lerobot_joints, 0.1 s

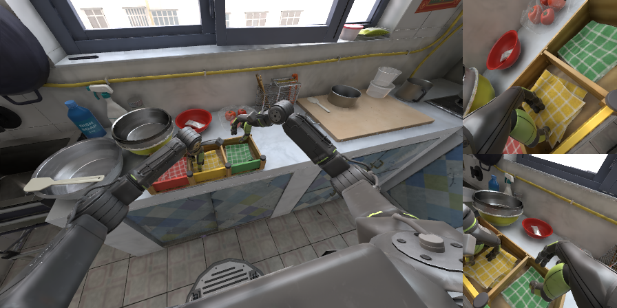R joints 44 39 -33 93 61 -64 18, 580 -179 154, 3 35 -93, 95 28 14, 35, tips 15 22 124, 23 72 125, 6 72 125, -10 41 66, -21 39 59. L joints 58 8 -65 71 35 -83 46, 554 4 38, -24 9 -97, -96 12 24, 34, tips 15 -22 124, 24 -71 125, 6 -72 126, -10 -40 66, -21 -39 59. Torso joints 413. Base. Head -15 48. Camera 100 -22 600, 64 -17 -74, -26 -97 0
{"right_j1.pos": 44.0, "right_j2.pos": 39.2, "right_j3.pos": -32.9, "right_j4.pos": 93.4, "right_j5.pos": 60.9, "right_j6.pos": -63.6, "right_j7.pos": 18.2, "right_grip.pos": 37, "right_thumb_x.pos": 14.7, "right_thumb_y.pos": 21.8, "right_thumb_z.pos": 124.1, "right_index_x.pos": 23.5, "right_index_y.pos": 71.8, "right_index_z.pos": 125.3, "right_middle_x.pos": 6.3, "right_middle_y.pos": 72.1, "right_middle_z.pos": 125.2, "right_ring_x.pos": -10.1, "right_ring_y.pos": 40.7, "right_ring_z.pos": 65.8, "right_little_x.pos": -21.1, "right_little_y.pos": 39.4, "right_little_z.pos": 59.3, "left_j1.pos": 58.5, "left_j2.pos": 7.7, "left_j3.pos": -64.9, "left_j4.pos": 71.2, "left_j5.pos": 35.2, "left_j6.pos": -82.7, "left_j7.pos": 45.8, "left_grip.pos": 36, "left_thumb_x.pos": 15.1, "left_thumb_y.pos": -22.1, "left_thumb_z.pos": 124.1, "left_index_x.pos": 23.8, "left_index_y.pos": -70.9, "left_index_z.pos": 125.4, "left_middle_x.pos": 6.3, "left_middle_y.pos": -71.8, "left_middle_z.pos": 125.6, "left_ring_x.pos": -9.8, "left_ring_y.pos": -40.1, "left_ring_z.pos": 66.3, "left_little_x.pos": -21.0, "left_little_y.pos": -39.3, "left_little_z.pos": 59.3, "t1.pos": 413.1, "forward.pos": 0.0, "left.pos": 0.0, "turn_left.pos": 0.0, "pan.pos": -15.0, "tilt.pos": 48.0}

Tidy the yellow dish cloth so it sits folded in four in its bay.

{"right_j1.pos": 44.0, "right_j2.pos": 39.2, "right_j3.pos": -32.9, "right_j4.pos": 93.5, "right_j5.pos": 60.9, "right_j6.pos": -63.6, "right_j7.pos": 18.2, "right_grip.pos": 37, "right_thumb_x.pos": 14.9, "right_thumb_y.pos": 21.6, "right_thumb_z.pos": 124.2, "right_index_x.pos": 23.5, "right_index_y.pos": 71.8, "right_index_z.pos": 125.3, "right_middle_x.pos": 6.3, "right_middle_y.pos": 72.1, "right_middle_z.pos": 125.1, "right_ring_x.pos": -10.2, "right_ring_y.pos": 40.6, "right_ring_z.pos": 65.9, "right_little_x.pos": -20.8, "right_little_y.pos": 39.4, "right_little_z.pos": 59.3, "left_j1.pos": 58.4, "left_j2.pos": 7.8, "left_j3.pos": -65.0, "left_j4.pos": 71.5, "left_j5.pos": 35.1, "left_j6.pos": -82.8, "left_j7.pos": 45.9, "left_grip.pos": 36, "left_thumb_x.pos": 15.2, "left_thumb_y.pos": -21.1, "left_thumb_z.pos": 124.2, "left_index_x.pos": 23.8, "left_index_y.pos": -70.0, "left_index_z.pos": 125.4, "left_middle_x.pos": 6.1, "left_middle_y.pos": -71.4, "left_middle_z.pos": 125.1, "left_ring_x.pos": -9.9, "left_ring_y.pos": -40.2, "left_ring_z.pos": 66.6, "left_little_x.pos": -21.5, "left_little_y.pos": -39.3, "left_little_z.pos": 59.0, "t1.pos": 413.0, "forward.pos": 0.0, "left.pos": 0.1, "turn_left.pos": 0.0, "pan.pos": -15.1, "tilt.pos": 47.9}
